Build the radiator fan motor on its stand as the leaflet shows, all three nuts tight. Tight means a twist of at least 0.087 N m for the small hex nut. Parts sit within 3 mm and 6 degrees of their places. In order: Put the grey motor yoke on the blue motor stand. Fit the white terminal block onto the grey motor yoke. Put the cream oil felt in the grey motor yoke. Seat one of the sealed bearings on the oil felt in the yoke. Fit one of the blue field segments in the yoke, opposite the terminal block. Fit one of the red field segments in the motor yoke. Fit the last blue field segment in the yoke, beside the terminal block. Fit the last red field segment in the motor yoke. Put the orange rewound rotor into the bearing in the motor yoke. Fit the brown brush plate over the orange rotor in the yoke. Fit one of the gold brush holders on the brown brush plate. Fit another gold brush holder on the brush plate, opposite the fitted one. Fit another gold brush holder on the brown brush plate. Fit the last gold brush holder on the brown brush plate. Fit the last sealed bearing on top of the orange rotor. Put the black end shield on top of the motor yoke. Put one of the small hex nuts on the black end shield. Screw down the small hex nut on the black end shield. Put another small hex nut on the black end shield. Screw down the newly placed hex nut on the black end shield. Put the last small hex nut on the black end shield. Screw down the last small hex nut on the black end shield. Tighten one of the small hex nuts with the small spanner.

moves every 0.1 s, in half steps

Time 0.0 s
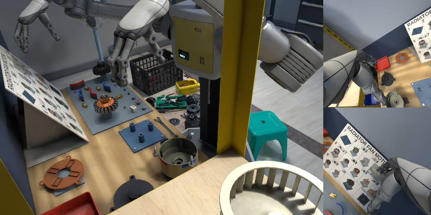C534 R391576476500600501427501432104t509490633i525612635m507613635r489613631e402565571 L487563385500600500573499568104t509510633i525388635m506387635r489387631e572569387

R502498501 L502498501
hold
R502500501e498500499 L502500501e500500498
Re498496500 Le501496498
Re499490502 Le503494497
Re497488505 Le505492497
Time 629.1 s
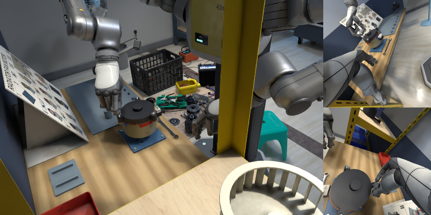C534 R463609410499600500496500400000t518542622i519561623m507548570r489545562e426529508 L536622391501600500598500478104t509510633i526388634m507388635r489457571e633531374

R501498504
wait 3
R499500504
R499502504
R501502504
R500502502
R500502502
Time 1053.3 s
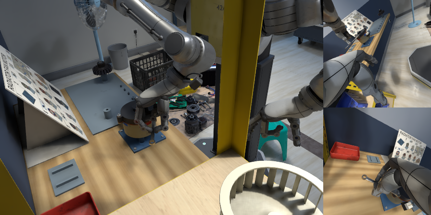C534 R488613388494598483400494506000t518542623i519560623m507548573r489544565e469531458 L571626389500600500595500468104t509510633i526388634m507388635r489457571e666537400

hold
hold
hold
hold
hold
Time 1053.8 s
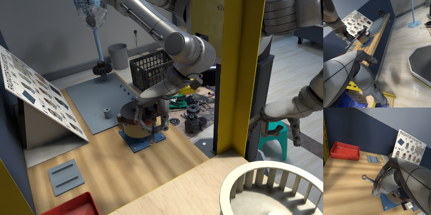C534 R489613389494598483400494505000t518542623i519560623m507548573r489544565e469531458 L571626389500600500595500468104t509510633i526388634m507388635r489457571e666537400

hold
hold
hold
R499498502498502500500
R497498503498504500500
R497498503500504500500
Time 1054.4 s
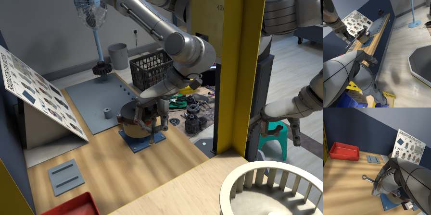C534 R488612388493598483400494507000t518542623i519560624m507548573r489544565e469531458 L571626389500600500595500468104t509510633i526388634m507388635r489457571e666537400

R497498503500506500500
R497498503500506500500
R497498505500504500500
R497498505500504500500
R497498503500504500500
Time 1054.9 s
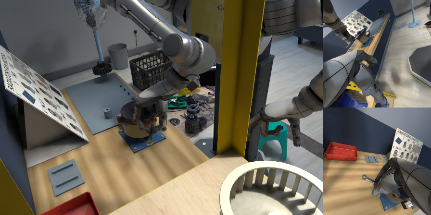C534 R487612389492598484401494512000t518542623i519560623m507548573r489544565e470532458 L571626389500600500595500468104t509510633i526388634m507388635r489457571e666537400

hold
hold
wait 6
R499498504500502500500
R499498502500504500500
R497500503500506500500
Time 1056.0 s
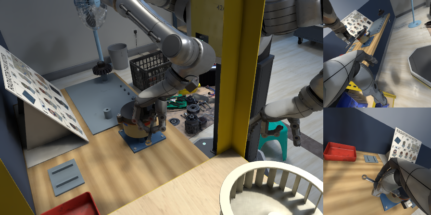C534 R487613389492598484401494514000t518542623i519560623m507548573r489544565e470532457 L571626389500600500595500468104t509510633i526388634m507388635r489457571e666537400

hold
R497498503498504500500
R497498503498506500500t501506497
R497498503500506500500t502507497i501495498m500500499r500501499
Rt502508497i501494497m500500498r500501498
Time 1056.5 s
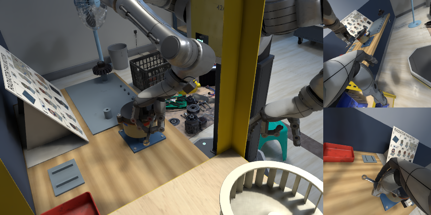C534 R486613389491598484402494519000t518542623i519560623m507548573r489545565e471533457 L571626389500600500595500468104t509510633i526388634m507388635r489457571e666537400

hold
Rt502509496i501492496m500500497r500501498
hold
Rt502510496m500501497r500501498
hold
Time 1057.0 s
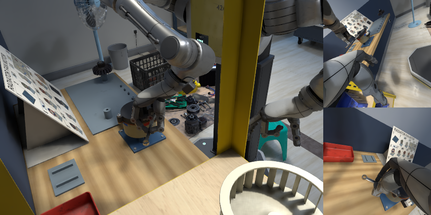C534 R486613389491598484402494519000t518542623i519560623m507548569r489546562e471533457 L571626389500600500595500468104t509510633i526388634m507388635r489457571e666537400

hold
Rt501509496i501493497
Rt501505497i500496498m500499501r500499500
Rm500499503r500499502
hold
R499498502500502500500m500500503r500499503
R499498502500504500500
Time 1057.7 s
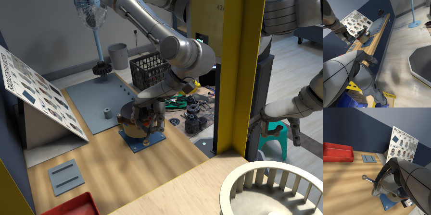C534 R486613389491598485402494519000t518542622i519560623m507548571r489545563e471533457 L571626389500600500595500468104t509510633i526388634m507388635r489457571e666537400

R499498502498504500500
R497498503498504500500
R495498503500504500500t501506498m500500502
R497498503500506500500
R497500503
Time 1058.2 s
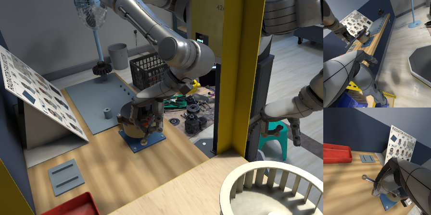C534 R485612389490598485403494524000t518542623i519560623m507548573r489545565e471534457 L571626389500600500595500468104t509510633i526388634m507388635r489457571e666537400

R497500503500504500500
R497498503500504500500
hold
hold
hold
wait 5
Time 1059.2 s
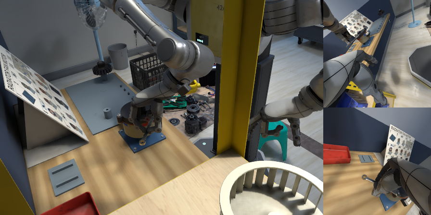C534 R484613389490598485404494526000t518542623i519560623m507548574r489545565e471534456 L571626389500600500595500468104t509510633i526388634m507388635r489457571e666537400

R499498504498504500500
hold
R497500505500504500500
R497498505500504500500
R497498505500506500500
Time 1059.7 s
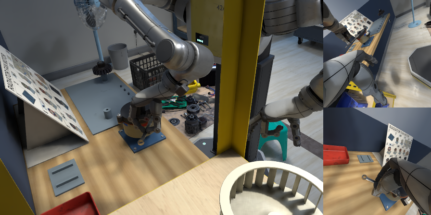C534 R484613389489598485405494530000t518542623i519560623m507548574r489545565e471534456 L571626389500600500595500468104t509510633i526388634m507388635r489457571e666537400

R497498505
R497498503500504500500
R501498504500500500500
R503498503
hold
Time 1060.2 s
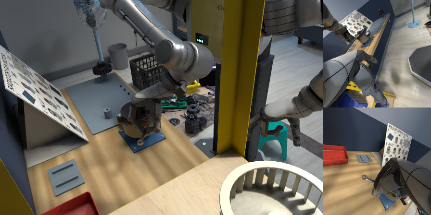C534 R483613389489598486405494531000t518542623i519560623m507548574r489545565e471535456 L571626389500600500595500468104t509510633i526388634m507388635r489457571e666537400

hold
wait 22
R499498502498502500500
R499498502498504500500
R497498505500504498500
R497498505500504498500
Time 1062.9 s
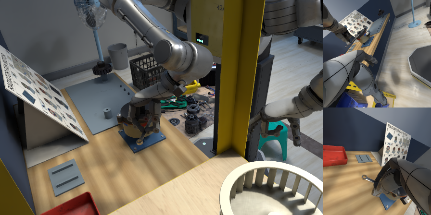C534 R483613389489598486406494533000t518542623i519560623m507548574r489545565e471535456 L571626389500600500595500468104t509510633i526388634m507388635r489457571e666537400

R497498505500506500500
R497498505500506500500
R497498505500504500500
R497498505498504500500
R497498505498506500500
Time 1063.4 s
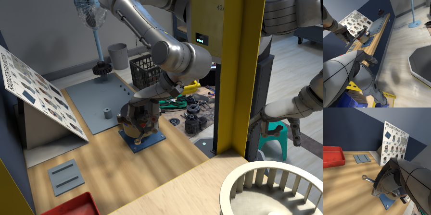C534 R482613390488598486408494538000t518542623i519560623m507548574r489545565e471535456 L571626389500600500595500468104t509510633i526388634m507388635r489457571e666537400

R497496503500506500500
R499496502500504500500
hold
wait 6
R499498504500502500500
R497500505500504500500
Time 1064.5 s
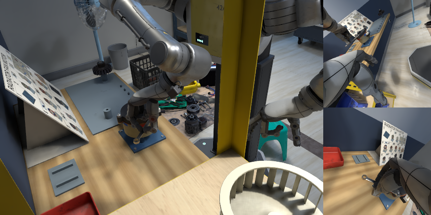C534 R482612390488598486409494540000t518542623i519560623m507548574r489545565e472536456 L571626389500600500595500468104t509510633i526388634m507388635r489457571e666537400

R497500503500504500500
R497498505500504500500
R497498505500506500500
R497498505500506500500
R497498505500506500500
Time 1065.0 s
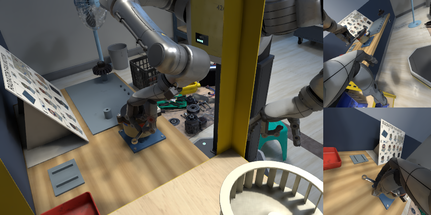C534 R481612390487598487411494544000t518542623i519560623m507548574r489545565e472537455 L571626389500600500595500468104t509510633i526388634m507388635r489457571e666537400

hold
R497500505500504500500
R497500505500506500500
hold
R499498504498502500500
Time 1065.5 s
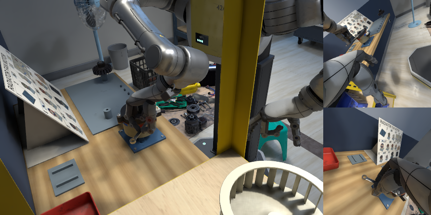C534 R480613390487598488413494548000t518542623i519560623m507548574r489545565e472537455 L571626389500600500595500468104t509510633i526388634m507388635r489457571e666537400

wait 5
Rt500506497i500497499
hold
hold
R501498504500502500500t500507497i501496499m500500499
R499498504500504500500t500508497i501495498r500500499
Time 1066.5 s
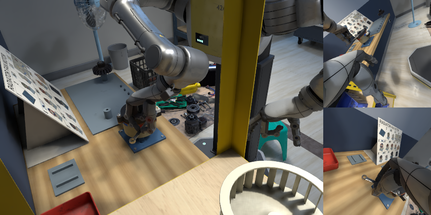C534 R480613391486598488413494549000t518542623i519560623m507548573r489545565e472537455 L571626389500600500595500468104t509510633i526388634m507388635r489457571e666537400

R497498505500504500500t500508496m500500498
R497500505500504500500t500509496i501493497m500500498r500501498
R497500505500506500500t500510496m500500497r500501498
R497498505t500511495i501492496r500501498
R497498505498504500500t500511495m500501498r500501498e510494498
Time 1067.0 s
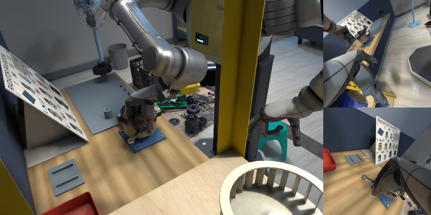C534 R479613391486598489415494553000t518542623i519560623m507548570r489546562e472538455 L571626389500600501595500468104t509510633i526388634m507388635r489457571e666537400

R497498505498506500500t501510496i502491496m500501498e514490497
R497496505500506500500e511496495
R497496505500504500500
R497498505500504500500
hold
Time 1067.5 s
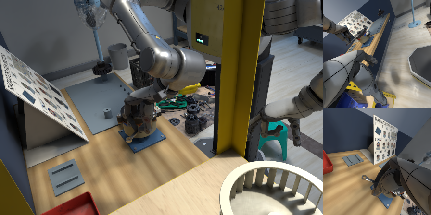C534 R478613392485598490418494557000t518542623i520560624m507549568r489547561e474536454 L571626389500600500595500468104t509510633i526388634m507388635r489457571e666537400

hold
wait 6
R497498505498502500500
R495498505498504500500
R495498505500506500500
R497498505500506500500
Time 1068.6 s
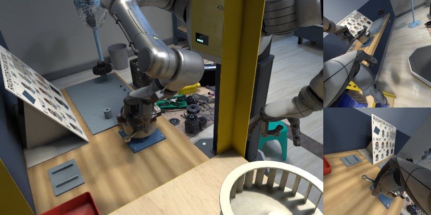C534 R477612392485598490420494560000t518542623i520560624m507549568r489547561e473537454 L571626389500600500595500468104t509510633i526388634m507388635r489457571e666537400

R497500505500504500500
R497500505500504500500
R497498505498506500500
R497498505498506500500
R497498505500504500500
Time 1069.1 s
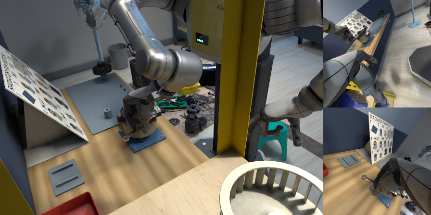C534 R477613392484598490423494564000t518542623i520560624m507549568r489547561e473537454 L571626389500600500595500468104t509510633i526388634m507388635r489457571e666537400

R497500505500504500500
hold
hold
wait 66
R499498504500502500500
R497498505500504500500
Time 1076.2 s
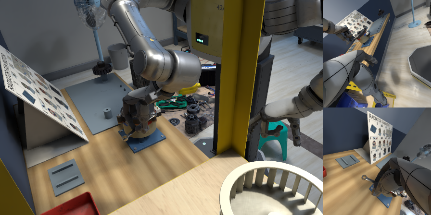C534 R476613393484598491425494566000t518542623i520560624m507549568r489547561e474538454 L571626389500600500595500468104t509510633i526388634m507388635r489457571e666537400

R497498505498504500500e508498498
R497498505498506500500e510494498
R497498505500506500500e510496498
R497498505e509498496
hold
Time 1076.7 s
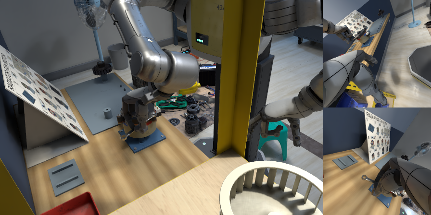C534 R476613393484598492427494568000t518542623i520560624m507549568r489547561e475536454 L571626389500600501595500468104t509510633i526388634m507388635r489457571e666537400

hold
hold
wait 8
R499498504498502500500
R497498505498504500500
R497500505500504500500
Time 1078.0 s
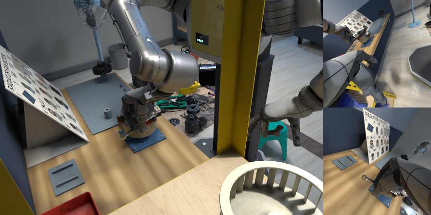C534 R475613394484598492429494570000t518542623i520560624m507549568r489547561e475536454 L571626389500600500595500468104t509510633i526388634m507388635r489457571e666537400

R497500505500504500500
R498498507500504500500
R498498507498506500500
hold
R499498504500502500500
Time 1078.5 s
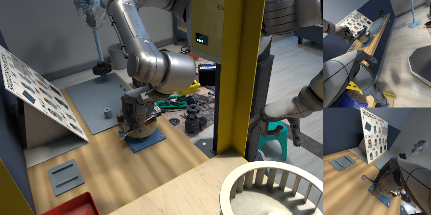C534 R475613394484598492432494573000t518542623i520560624m507549568r489547561e474537454 L571626389500600500595500468104t509510633i526388634m507388635r489457571e666537400

hold
hold
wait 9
R499498504500502500500
R497498505500504500500
R498498507498506500500
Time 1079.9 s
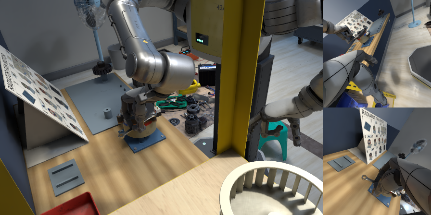C534 R475613394484598493433494574000t518542623i520560624m507549568r489547561e474538454 L571626389500600500595500468104t509510633i526388634m507388635r489457571e666537400

R497498505498506500500
R497500505500504500500
R497500505500504500500
hold
hold
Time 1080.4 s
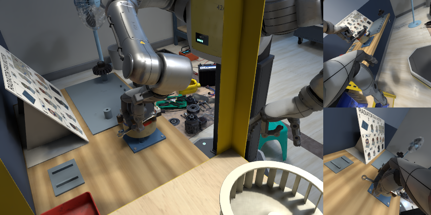C534 R474613395483598494436494577000t518542623i520560624m507549568r489547561e474538454 L571626389500600500595500468104t509510633i526388634m507388635r489457571e666537400

hold
hold
hold
hold
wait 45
R500498502498498500500
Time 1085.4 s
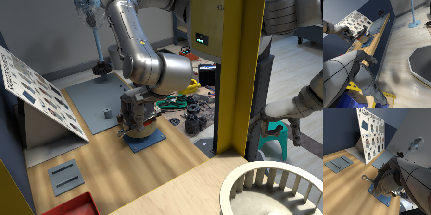C534 R474613395483598494436494577000t518542623i520560624m507549568r489547561e474538454 L571626389500600500595500468104t509510633i526388634m507388635r489457571e666537400

R502498501498496500500
R502498501500494500500
R502498501500494500500
R502498501500494500500
R502498501
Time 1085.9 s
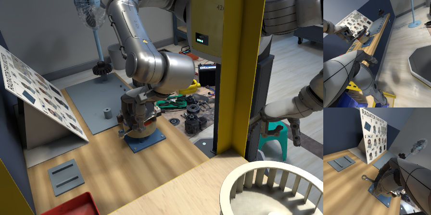C534 R475613394484598493432494573000t518542623i520560624m507549568r489547561e474537454 L571626389500600500595500468104t509510633i526388634m507388635r489457571e666537400

R500498502498498500500
R500498502498498500500
hold
R500498500
R498498499
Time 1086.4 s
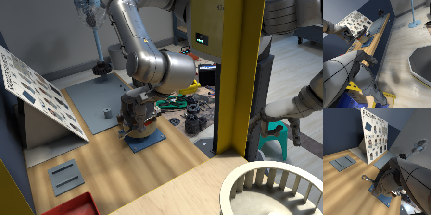C534 R475612394484598492431494573000t518542623i520560624m507549568r489547561e475537454 L571626389500600500595500468104t509510633i526388634m507388635r489457571e666537400

hold
R498500500
R498500499
R497498497
R497498497
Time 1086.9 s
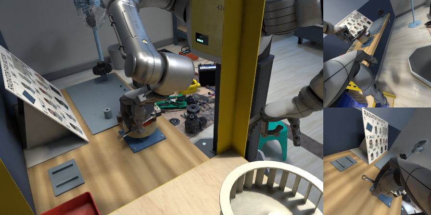C534 R474612392484598492431494573000t518542623i520560624m507549568r489547561e475538453 L571626389500600500595500468104t509510633i526388634m507388635r489457571e666537400

R497498497
R495498497
R497498497500496502500
R503498497500492502500
R507498496498490500500
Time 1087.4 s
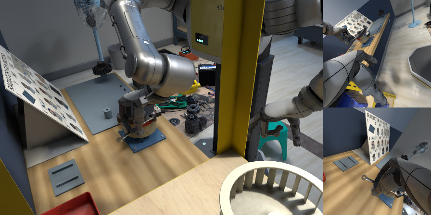C534 R474613390483598492429493570000t518542623i520560624m507549568r489547561e477538453 L571626389500600500595500468104t509510633i526388634m507388635r489457571e666537400

R510498498498488500500
R510498498498486500500
R510498498500486500500
R508498498500486500500
R510498498500486500500
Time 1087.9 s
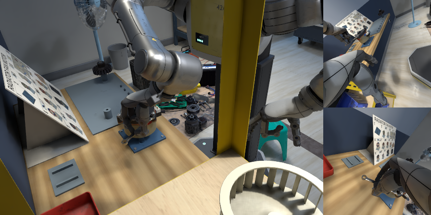C534 R476613389485598490420494560000t518542623i520560624m507549568r489547561e477536453 L571626389500600500595500468104t509510633i526388634m507388635r489457571e666537400

R510498498498486500500
R510498500498486500500
R510498500500486500500
R510498500500486498500
R510498500500486498500
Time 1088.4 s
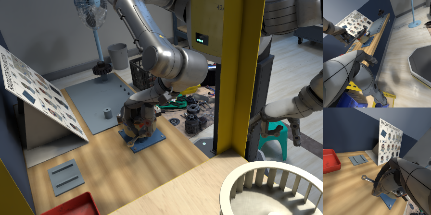C534 R479612387487598488413494549000t518542623i520560624m507549568r489547561e477534454 L571626389500600500595500468104t509510633i526388634m507388635r489457571e666537400

R510498500498486500500
R510498500498486500500
R510498500500488500500
R511498501500488500500
R511500501500486500500
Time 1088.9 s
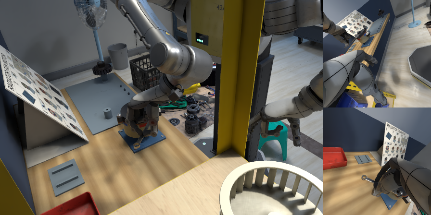C534 R482613386488598486407494537000t518542623i520560624m507549568r489547561e477532454 L571626389500600500595500468104t509510633i526388634m507388635r489457571e666537400

R510498500500486500500
R510498500498486500500
R511498501498486500500
R511498501500486500500
R511498501500486500500
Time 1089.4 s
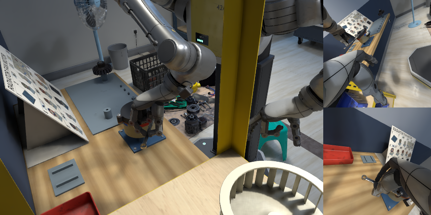C534 R485613385490598485403494524000t518542623i520560624m507549568r489547561e477530455 L571626389500600500595500468104t509510633i526388634m507388635r489457571e666537400

R511498503500486500500
R511498503500486500500
R513498501498486500500
R513498501498488499500
R511498503500488498500
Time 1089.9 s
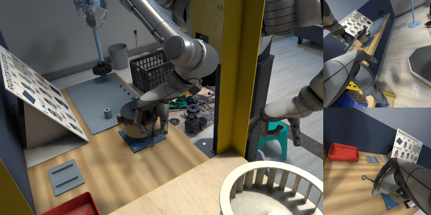C534 R488613385492598484401494512000t518542623i520560624m507549568r489547561e477528456 L571626389500600500595500468104t509510633i526388634m507388635r489457571e666537400

R509496504500486500500
R512496505500486500500
R512498505498486500500
R511498503498486500500
R511498503500486500500
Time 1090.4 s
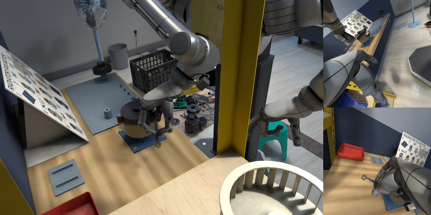C534 R491612385494598483400494499000t518542623i520560624m507549568r489547561e476526457 L571626389500600500595500468104t509510633i526388634m507388635r489457571e666537400

R511498503500486500500
R509498504500486498500
R510498506500486498500
R510498506498488500500
R510498508498488500500
